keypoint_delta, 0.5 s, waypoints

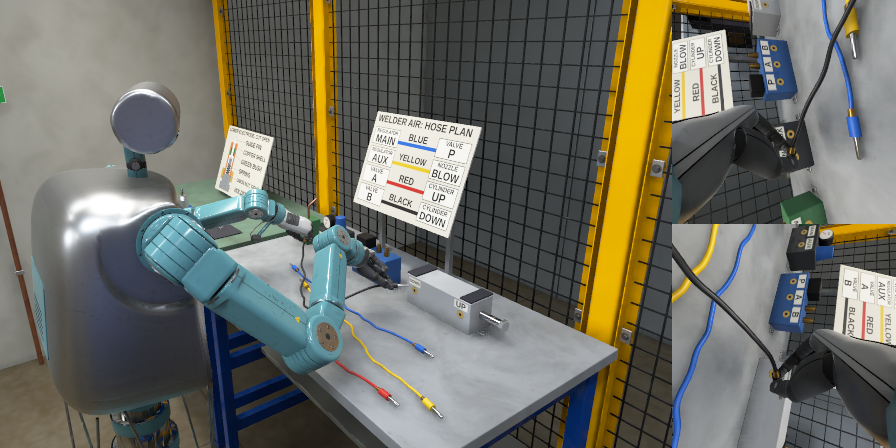R 121 595 1213, 71 70 -9, 12 0 99, 1, tips 15 36 124, 16 60 125, 7 45 64. L -111 597 1544, 13 70 70, -98 0 18, 2, tips 15 -35 124, 16 -59 126, 7 -45 62. Base. Camera 1534, -1 34 94, 100 2 0

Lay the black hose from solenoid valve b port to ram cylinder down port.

R504499470503501560491501550t502511496i501491497m500500499 L539499414563500482550500472t502491497i501508498m500500500 B500500500
